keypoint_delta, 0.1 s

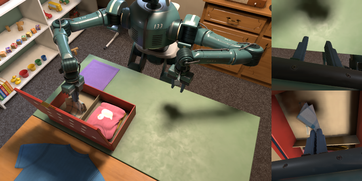R -313 854 606, -7 98 -17, 45 19 87, 3. L 199 815 642, 1 100 0, -83 0 56, 39. Base. Camera 946, -1 79 61, 100 1 0

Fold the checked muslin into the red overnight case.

R505513511500500499505500507 L500500500
